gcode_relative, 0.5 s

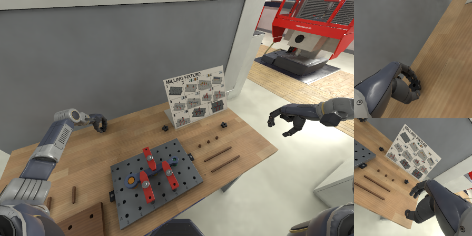R 434 -397 1093, 0 0 -100, 90 44 0, 41, tips 15 19 124, 24 74 125, 7 75 126, -10 40 66, -21 39 60. L 617 449 877, 0 0 -100, -100 4 0, 30, tips 15 -23 124, 24 -67 126, 6 -68 125, -10 -40 66, -21 -39 60. Base. Head 0 46. Camera 114 0 1481, 70 0 -72, 0 -100 0

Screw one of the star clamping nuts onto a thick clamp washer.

T1 G91 G1 X0.0 Y0.0 Z0.0 A0.0 B0.0 C0.0 S40.8
T2 G91 G1 X0.0 Y0.0 Z0.0 A0.0 B0.0 C0.0 S11.0
T2 M100 (thumb) 1.3 -12.6 -3.7
T2 M100 (index) -0.7 4.7 -1.6
T2 M100 (middle) 0.0 5.4 -2.5
T2 M100 (ring) 0.0 0.0 -3.1
T2 M100 (little) 0.2 0.1 -2.4
